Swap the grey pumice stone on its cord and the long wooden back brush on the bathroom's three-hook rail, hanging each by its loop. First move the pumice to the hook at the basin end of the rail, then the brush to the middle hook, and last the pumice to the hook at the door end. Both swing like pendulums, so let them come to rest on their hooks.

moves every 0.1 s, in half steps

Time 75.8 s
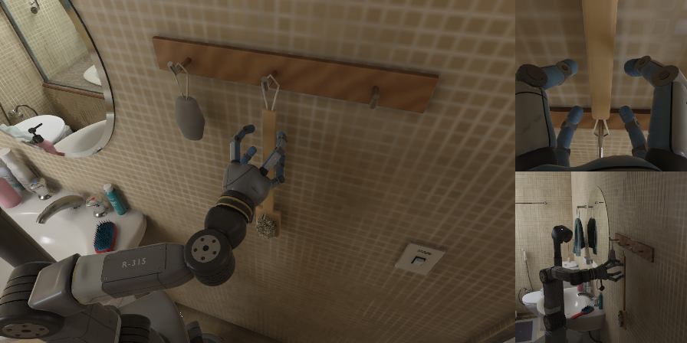C546 R501592354538486591432429517067t500460623i540500623m500540623r460500623e414613294

R480500467533498495500i501500500
R471504469537498497500
R460508476542494501500
R448510491548488506500
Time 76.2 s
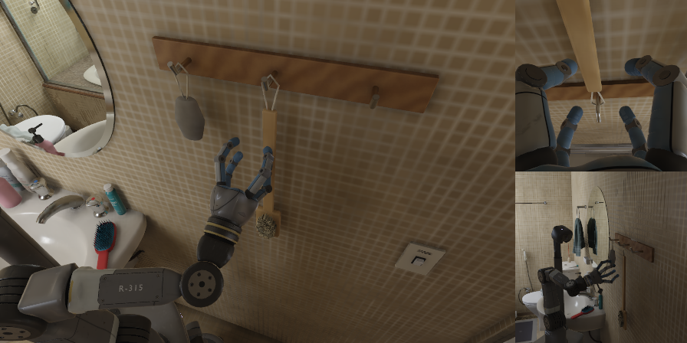C546 R494593349534459585432427493067t500459623i540500623m500540623r460500623e408614293

R444514506554482512500
R447516514553476517500
R451516516549470522500
R455512516546466525500
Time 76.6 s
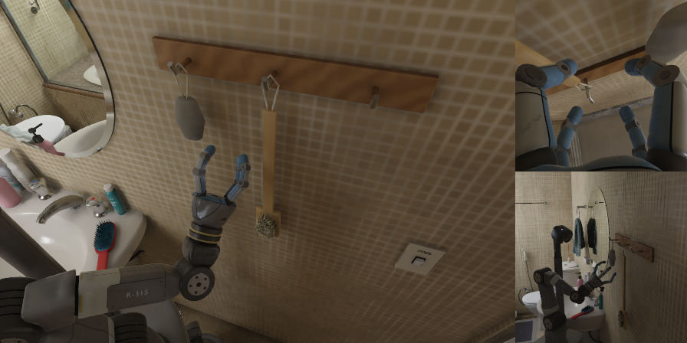C546 R482596352528434570448429453067t500459623i540500623m500540623r460500623e405615288

R458512516543462524500
R461512517540458524500
R464510515537454523500
R466510514535452522500
